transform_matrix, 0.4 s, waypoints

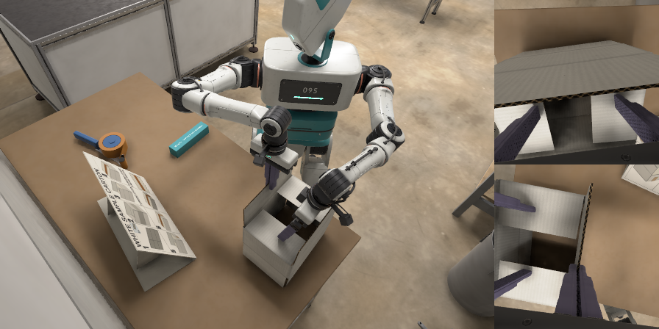R 463 -115 1047, 2 4 -100, -57 -82 -4, 2. L 548 -35 983, -14 -22 -97, 83 -56 1, 128. Base. Camera 1043 -171 1853, -63 -2 -78, -7 100 3
right matrix: 0.821 -0.570 0.016 0.463 -0.571 -0.820 0.035 -0.115 -0.007 -0.038 -0.999 1.047; gripper: 0.002
left matrix: 0.539 0.831 -0.138 0.548 0.801 -0.557 -0.220 -0.035 -0.259 0.008 -0.966 0.983; gripper: 0.128
base: 0.000 0.000 0.000

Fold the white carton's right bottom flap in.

right matrix: 0.823 -0.569 0.008 0.463 -0.569 -0.822 0.024 -0.116 -0.007 -0.024 -1.000 1.047; gripper: 0.042
left matrix: 0.538 0.832 -0.136 0.549 0.802 -0.555 -0.219 -0.034 -0.257 0.009 -0.966 0.980
